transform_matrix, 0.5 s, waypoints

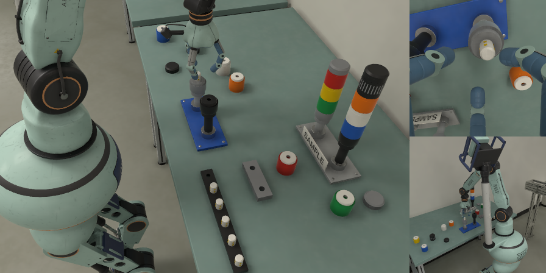R 336 145 170, 1 0 -100, 64 77 1, 52, tips 0 -35 146, 29 17 146, -29 17 146. Base. Camera 134 -693 804, 17 66 -73, 97 -24 1
matrix: -0.769 0.640 0.006 0.336 0.640 0.769 0.004 0.145 -0.002 0.007 -1.000 0.170; gripper: 0.052; thumb: 0.000 -0.035 0.146; index: 0.029 0.017 0.146; middle: -0.029 0.017 0.146
base: 0.000 0.000 0.000

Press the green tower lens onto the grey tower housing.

matrix: -0.750 0.662 -0.005 0.443 0.662 0.750 -0.001 -0.029 0.003 -0.004 -1.000 0.179; gripper: 0.064; thumb: 0.000 -0.040 0.146; index: 0.035 0.021 0.146; middle: -0.035 0.020 0.147
